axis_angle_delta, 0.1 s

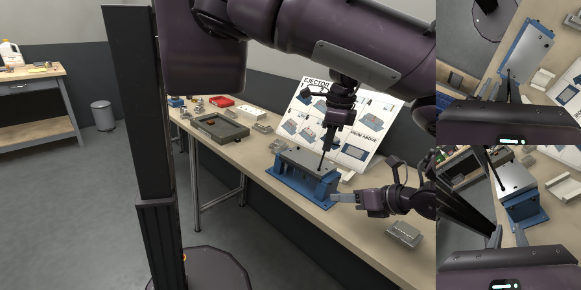R 407 -166 68, -40 72 -57, 92 28 -28, 26. L 390 -82 189, 0 0 -100, 61 79 0, 5. Base. Camera -7 -592 510, 13 86 -49, 99 -15 1

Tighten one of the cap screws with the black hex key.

right position: 0.0 0.0 0.0
left position: -0.1 0.0 -0.2; rotation: 0.00 0.00 -1.00 24.8; gripper: 0.4
base: 0.0 0.0 0.0
